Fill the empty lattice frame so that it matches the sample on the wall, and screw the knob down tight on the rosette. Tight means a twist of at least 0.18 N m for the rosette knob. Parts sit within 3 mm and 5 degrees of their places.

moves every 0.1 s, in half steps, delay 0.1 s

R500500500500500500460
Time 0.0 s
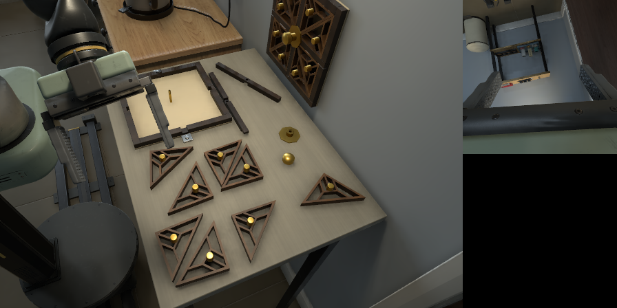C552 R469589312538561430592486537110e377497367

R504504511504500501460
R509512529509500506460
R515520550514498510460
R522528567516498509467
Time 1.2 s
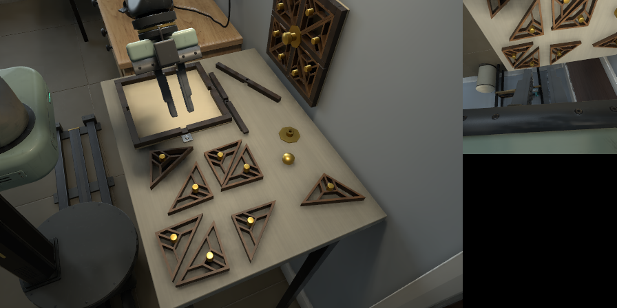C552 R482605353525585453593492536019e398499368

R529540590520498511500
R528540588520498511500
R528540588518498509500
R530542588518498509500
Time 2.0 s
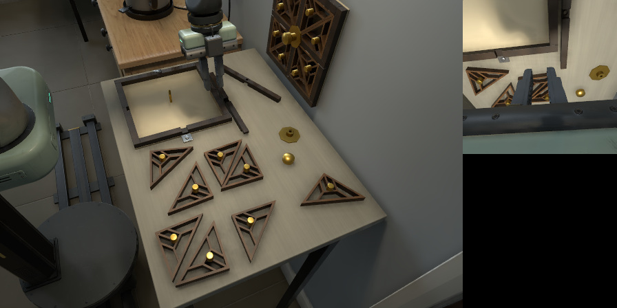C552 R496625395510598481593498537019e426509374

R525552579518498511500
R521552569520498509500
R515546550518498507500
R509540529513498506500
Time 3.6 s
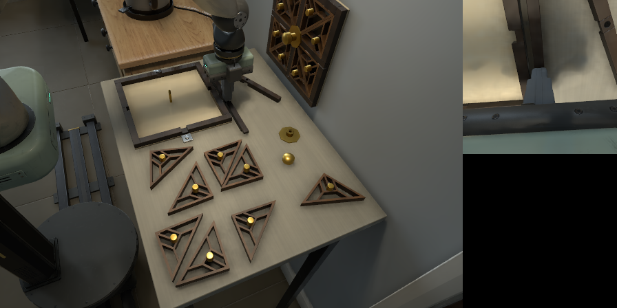C552 R503647409500600500593500538000e447526374

R502504502
R505504503
R509504504
R511504504
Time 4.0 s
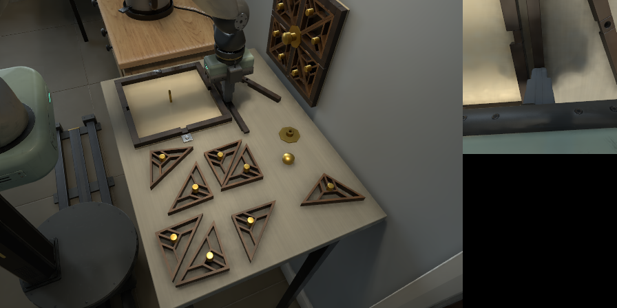C552 R504647409500600500593500538000e448526374

R511504506
R509502504
R507496503
R500484500
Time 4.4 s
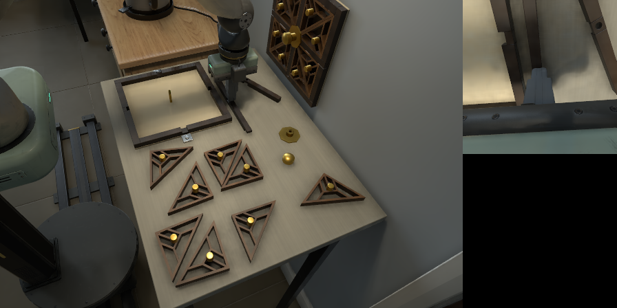C552 R506647410500600500593500538000e449528375

R498470500
R498474500
R500488500
hold
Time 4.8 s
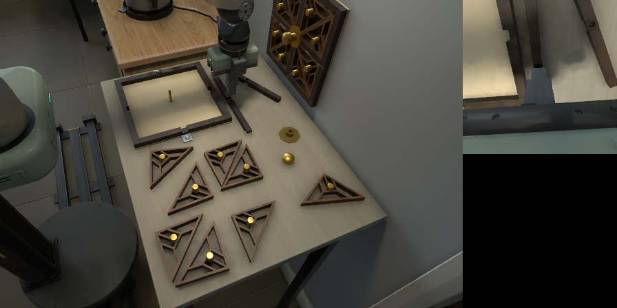C552 R506642410500600500592500538000e447525374

hold
R498498500500500500522
R496492509
R491488520
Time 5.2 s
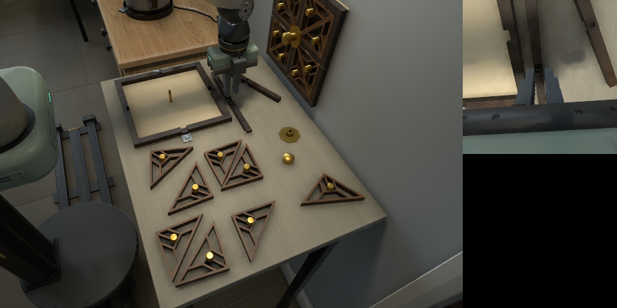C552 R505642410500600500593500538022e447525374

R490494524
R492502522
R494504513
hold
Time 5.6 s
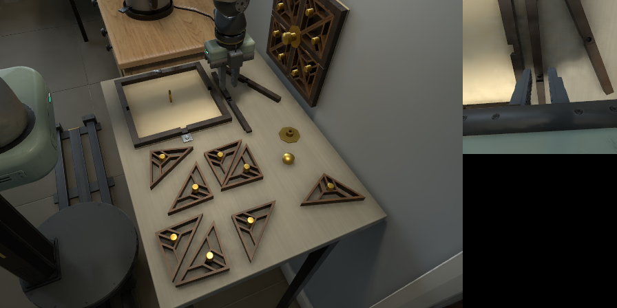C552 R503641415500600500592500538022e446524376

R500500500
hold
R500504500
R498516498
R496528499
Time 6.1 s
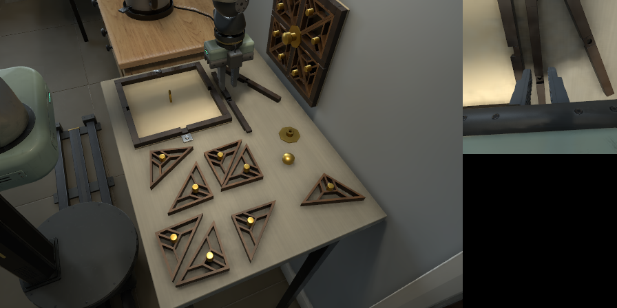C552 R503642415500600500592500538022e446525377

R498534500
R500532500
R500522500
R498514500
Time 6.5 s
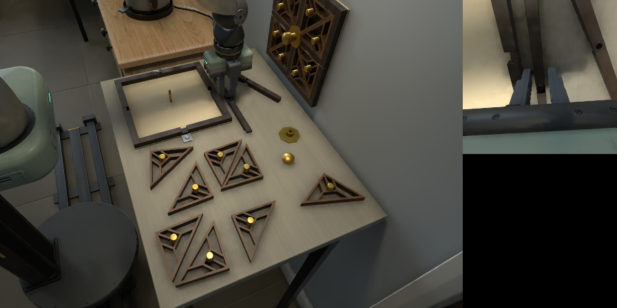C552 R503648415500600500593500538022e449528378

hold
hold
hold
R502500500500500500478
hold
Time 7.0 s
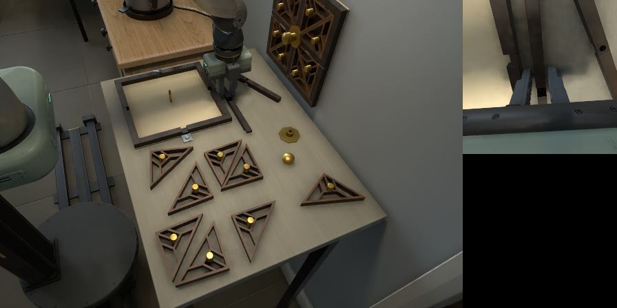C552 R503650415500600500592500538022e449528378

hold
hold
R500488500
R500470500
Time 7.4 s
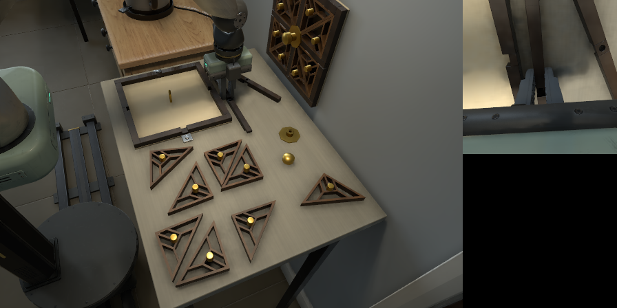C552 R503650415500600500592500538013e449529378

R486458499
R463456499
R439460499
R420470498
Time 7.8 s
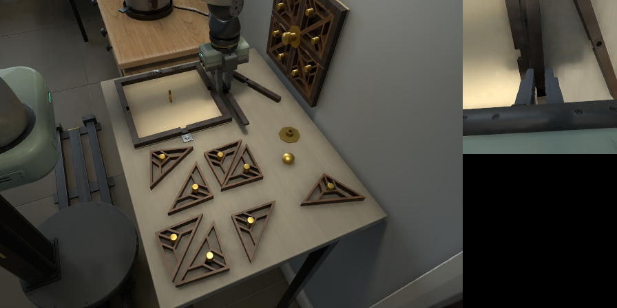C552 R499642415500600500592500538013e444523376

R412480496
R408486497
R410492496
R418496497
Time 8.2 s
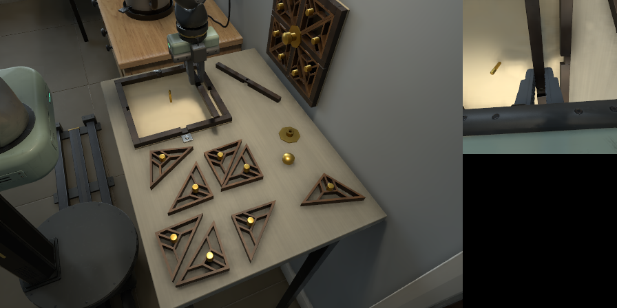C552 R483637414501600500592499538013e431513376

R433502498
R451508499
R471508499
R490504500
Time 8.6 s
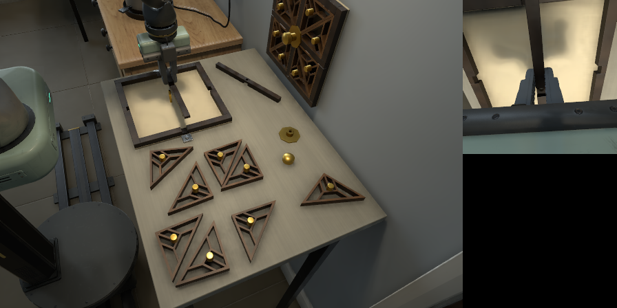C552 R465637413500600500593500538013e423508376

hold
hold
R500502500
R500506500
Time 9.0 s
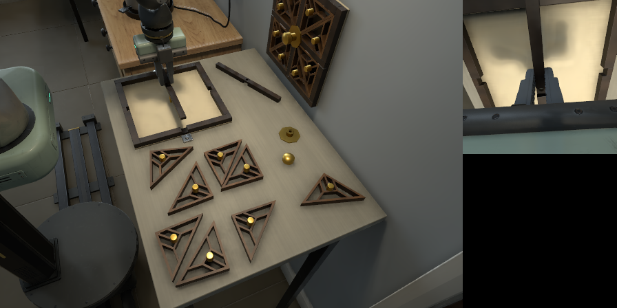C552 R464638413500600500592500538013e423508376

R500514500
R500518500
R500518500
R500514498
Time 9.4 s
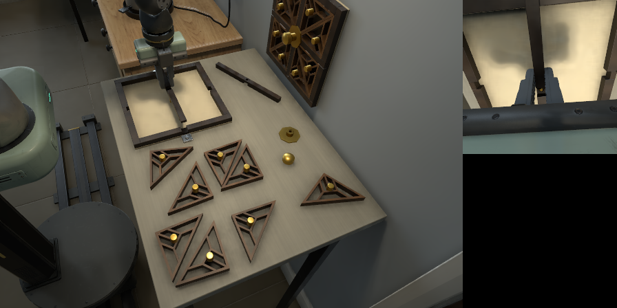C552 R464641414500600500592500538013e425509377

R502508500
hold
R500500500
hold
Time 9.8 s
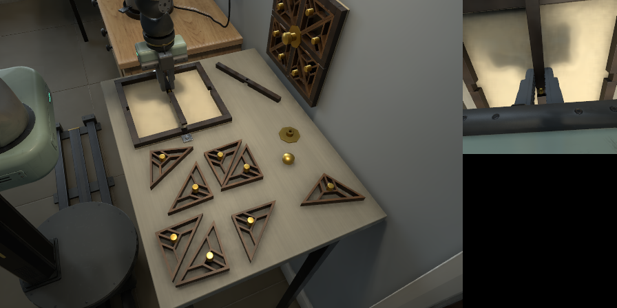C552 R464643413500600500592500538013e426510378

R500500500
R500508500
R500518500
R500520500
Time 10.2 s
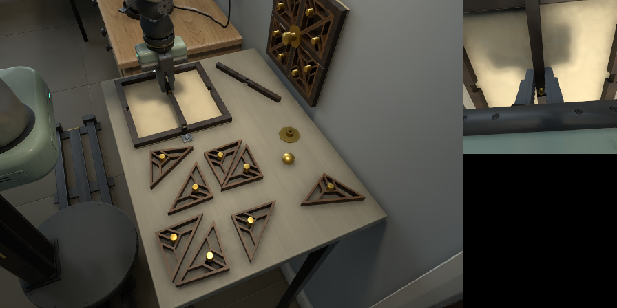C552 R464644413500600500592500538013e427510378

R500516500
R500510500
R500506500
R500504500
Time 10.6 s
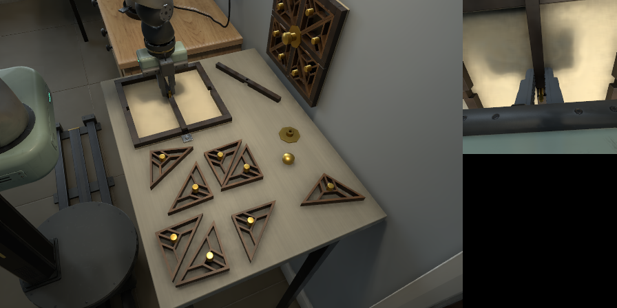C552 R464647413500600500592500538013e429512380

R500504500
R500504500
R500506500
R500506500
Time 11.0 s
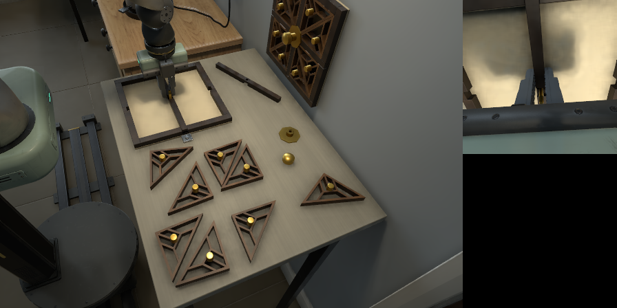C552 R464648413500600500592500538013e430512380

R500506500
hold
hold
R500502500500500500514
R500502500500500500509
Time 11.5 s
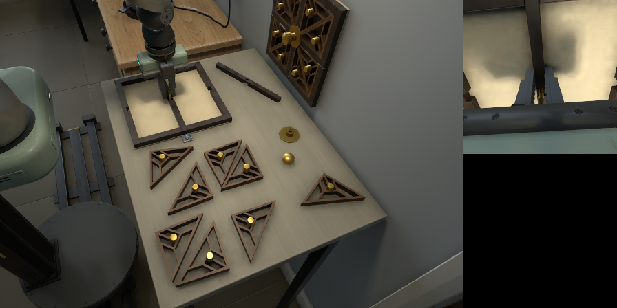C552 R464649413500600500592500538013e431513380

hold
hold
R500488500
R500470500
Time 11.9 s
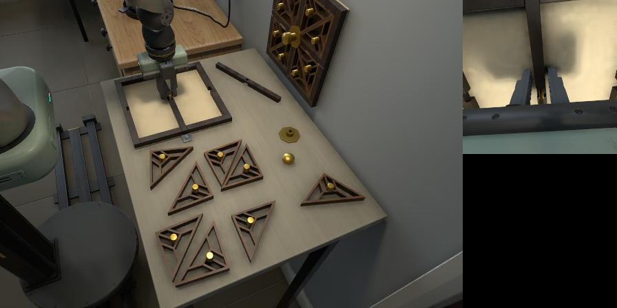C552 R464649413500600500592500538022e431513380

R500458500
R500454500
R515458505500496500500
R545466514502488500500
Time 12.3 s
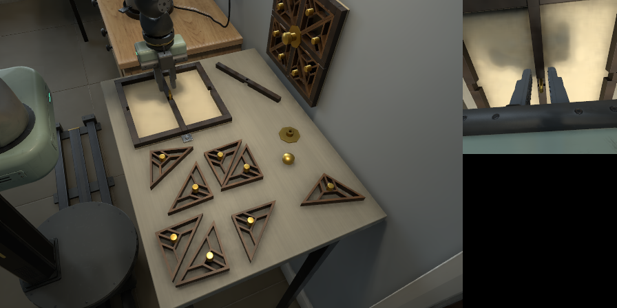C552 R464641413500600500593500538022e425509377

R571478524502484500500
R586488527502480498500
R593496532503478495500
R597500531503478495500
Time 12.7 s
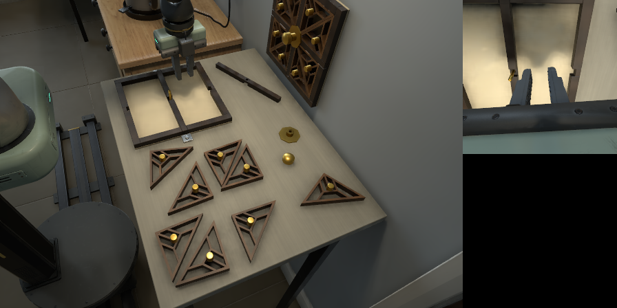C552 R478635418501600501587498549022e430512376

R597504531503478495500
R595508531503478495500
R593512528503478495500
R584516527503478495500
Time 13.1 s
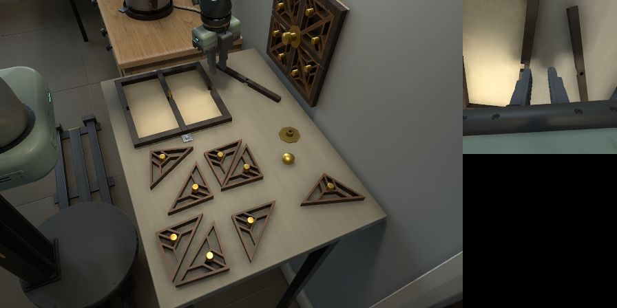C552 R497636424503600504579495561022e443522377

R567520522501480496500
R546522518501484496500
R526518509501488496500
hold
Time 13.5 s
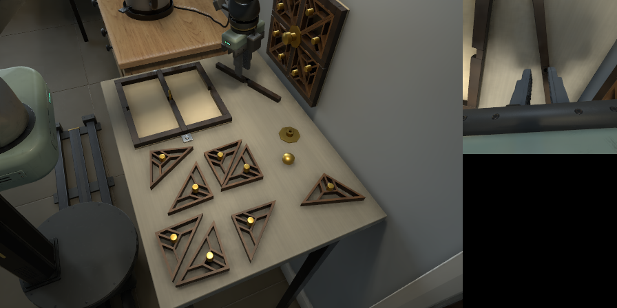C552 R514640430505600506567492574022e453533378

hold
R500500500
hold
R500508502
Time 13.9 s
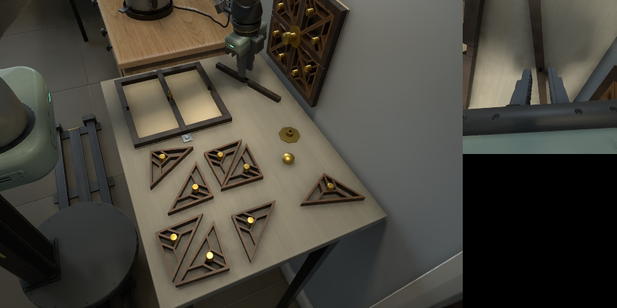C552 R516641430506600506565491575022e454534378

R500522502500502500500
R502534502
R503534504
R503526504
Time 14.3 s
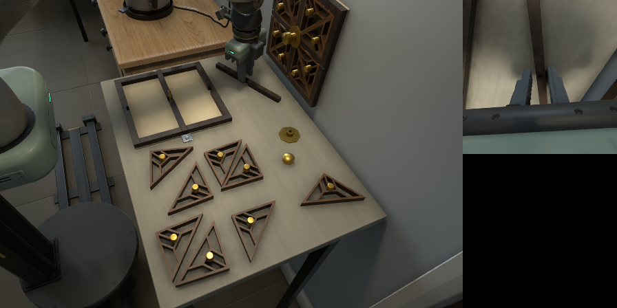C552 R516647431506600506566492575022e455536379

R500518500
R500510498
R497504496498500502500
R495500495495500505500
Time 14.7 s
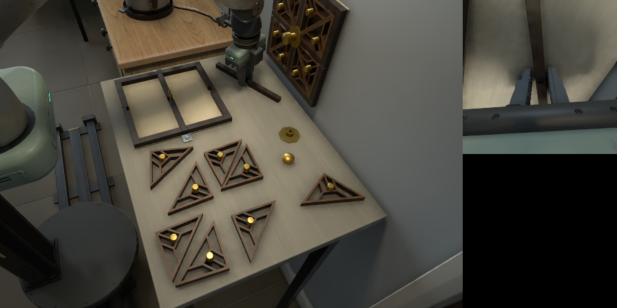C552 R516650431506600506566492575022e457538380

R493500493493500505500
R492500491495500505500
R493500493497500505500
R490500502496500503500
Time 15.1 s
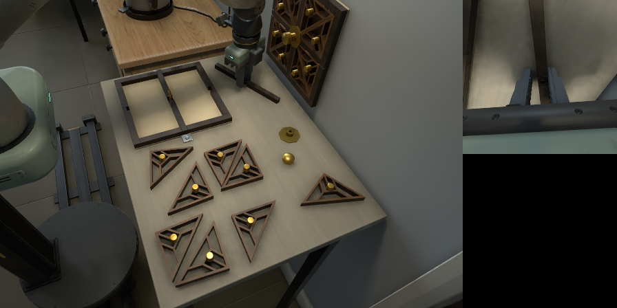C552 R515650429502600502566497575022e457539381

R483500519496500503500
R484500521
R492500512
hold
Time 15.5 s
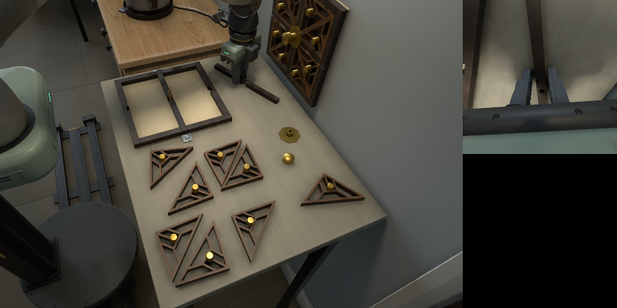C552 R512650432500600500566500575022e456539383

hold
R500500500500500500478
hold
hold
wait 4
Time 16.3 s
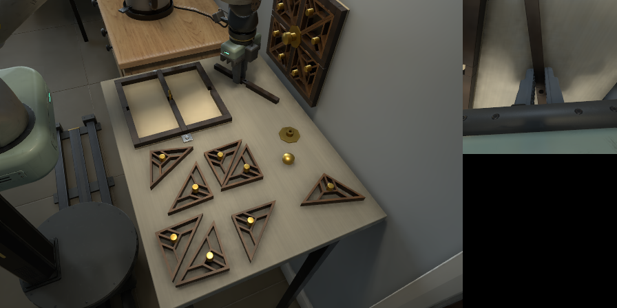C552 R512650432500600500566500575013e456539384

hold
R500496500
R500480500
R498464500500502500500
R495464497500512500500
R491474494500522500500
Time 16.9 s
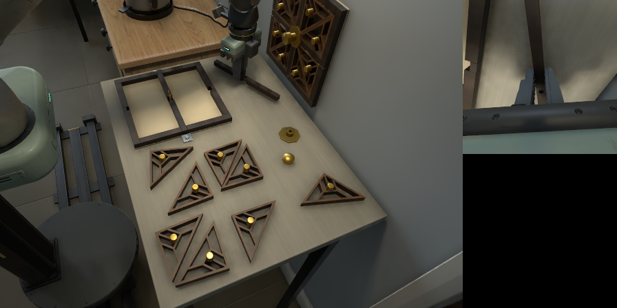C552 R511646432500600500567500575013e455536383

R484482491500530500500
R477486488498534500500
R475488486498536502500
R475488486500536502500
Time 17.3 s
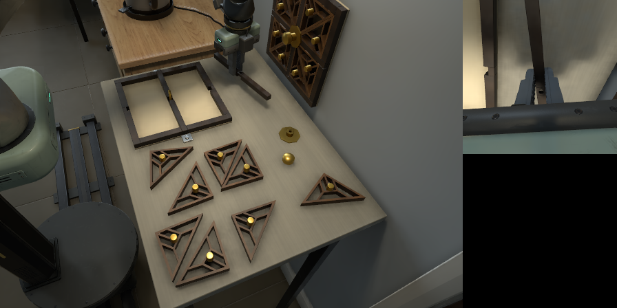C552 R508641430500600500581500559013e451531383

R473490487500536500500
R473492485500536500500
R473494487500536500500
R475494484500536500500
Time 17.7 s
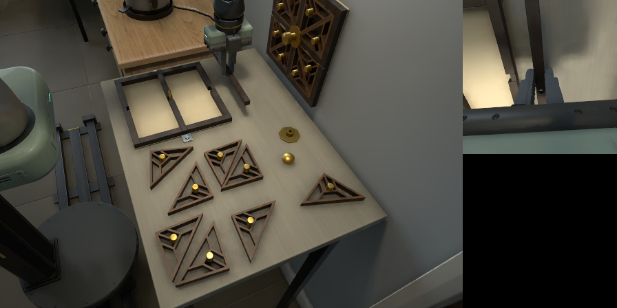C552 R503639428500600500593500537013e445525383

R473494487500536500500
R473494485498536500500
R473494485498536500500
R473496485500536500500
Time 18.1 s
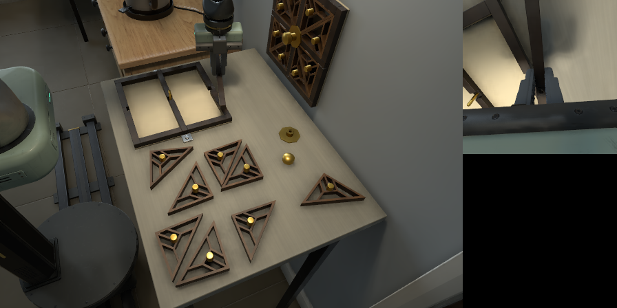C552 R496638424500600500600500506013e440521384

R473496487500536500500
R473496485500536500500
R473498487500536502500
R473498485500536502500
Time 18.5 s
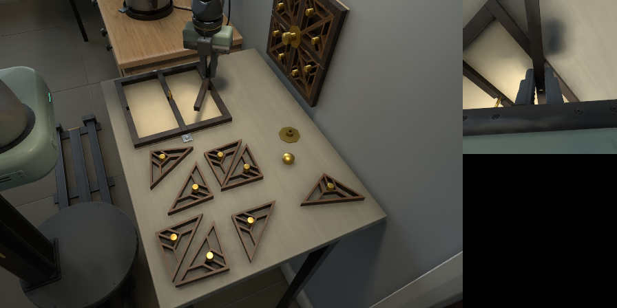C552 R490637421500600500598500478013e435517384

R473498485500536500500
R473496485500536500500
R473498487500536500500
R475498486498536500500
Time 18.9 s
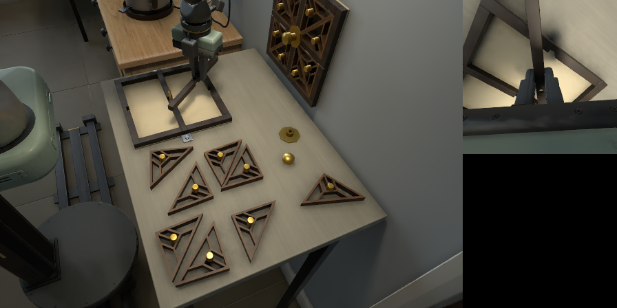C552 R484636417500600500587500451013e430513384

R473498485498536500500
R473500485500536500500
R473500485500536500500
R473502487500536500500
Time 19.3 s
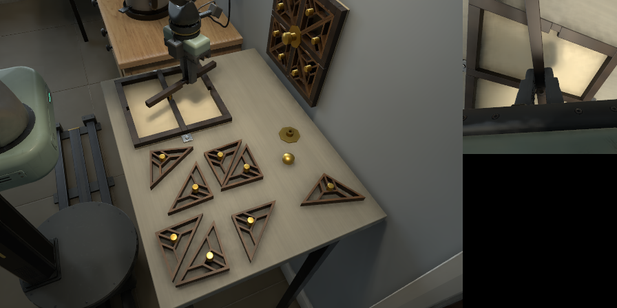C552 R478636414500600500570500429013e425510385

R475502486500536500500
R477504488500534500500
R484506491500530500500
R489506494500522500500
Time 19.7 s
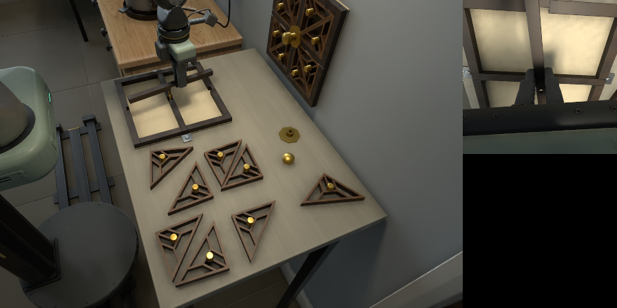C552 R473637411500600500548500412013e421508385

R495504497500512500500
hold
hold
hold
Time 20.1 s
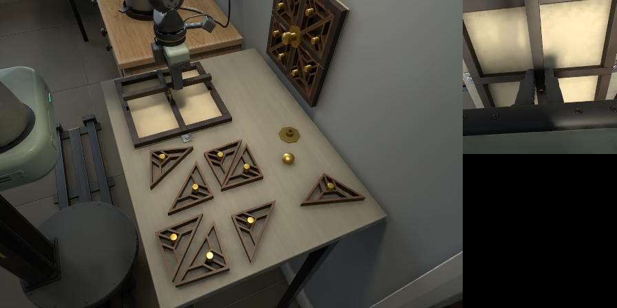C552 R471638410500600500538500408013e420508386

R500510500
R500518500
R500522500
R500520500
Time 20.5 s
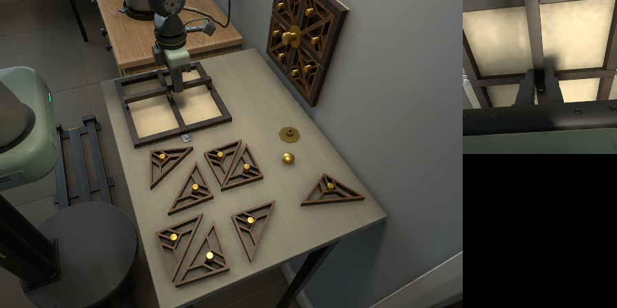C552 R471640410500600500538500408013e422509386

R500518500
R502514502
hold
R500502500
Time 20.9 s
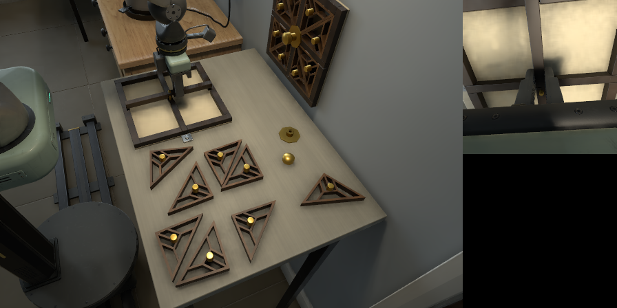C552 R471644410500600500538500408013e425511388

hold
hold
R500504500
R500508500
R500506500
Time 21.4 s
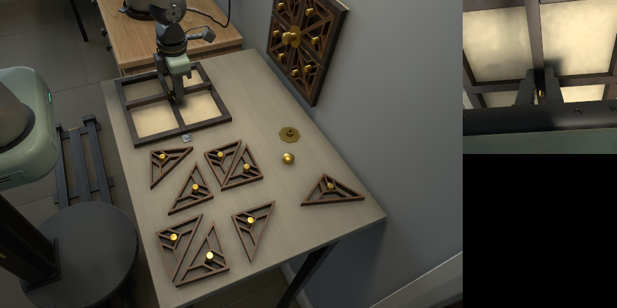C552 R471645410500600500538500408013e425511388

R500504500
hold
R500502500
hold
R500504500
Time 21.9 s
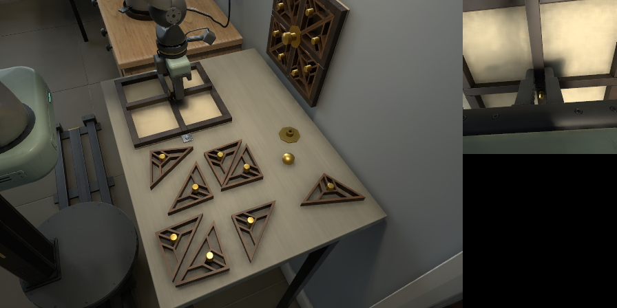C552 R471646410501600500538500408013e426512388

R500508500
R500512500
R500514500
R500512500
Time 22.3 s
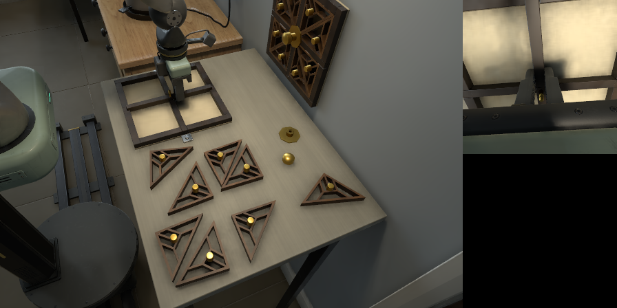C552 R471647410500600500538500408013e427513389

R500506500
hold
hold
R500502500500500500517
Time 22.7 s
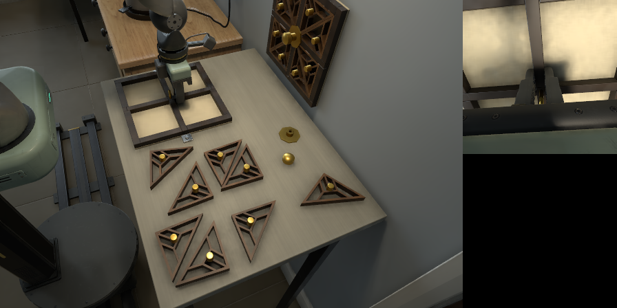C552 R471649410500600500538500408013e428513389

hold
hold
hold
R500488500
R500470500
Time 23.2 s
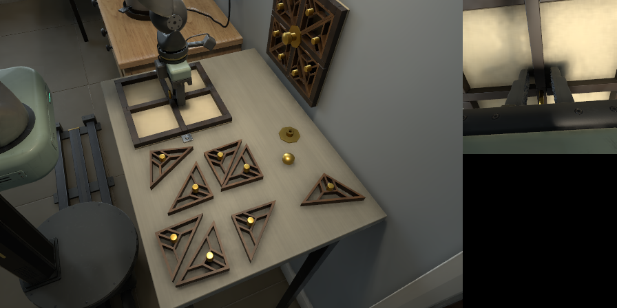C552 R471649410500600500538500408030e428514390

R500458500
R500456500
R503458483500502500500
R509464452500508500500
